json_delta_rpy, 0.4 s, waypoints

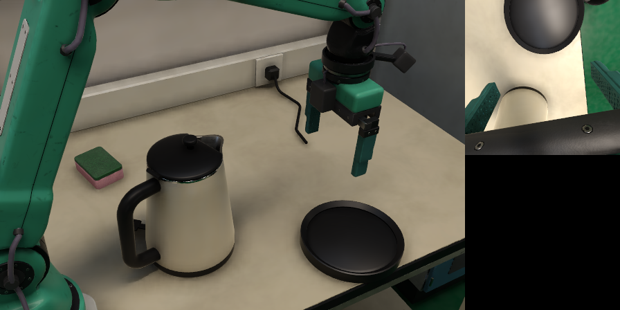R 471 -4 226, 0 0 -100, 0 -100 0, 110. Camera 61 -483 671, 35 71 -60, 90 -44 0

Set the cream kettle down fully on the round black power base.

{"arm": {"position": {"x": -12.6, "y": 3.9, "z": 6.0}}}
